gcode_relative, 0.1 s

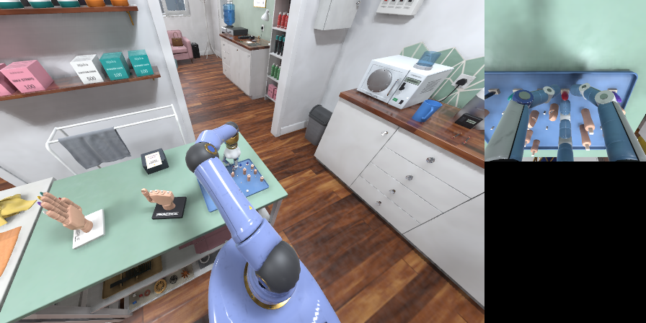R 609 -108 35, 0 0 -100, -50 -87 0, 19, tips 0 -17 147, 15 9 147, -15 9 147. Base. Camera 13 117 732, 62 -30 -72, -43 -90 0

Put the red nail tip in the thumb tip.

G91 G1 X0.0 Y0.0 Z0.0 A0.0 B0.0 C0.0 S8.8
M100 (middle) 1.4 -0.3 0.1
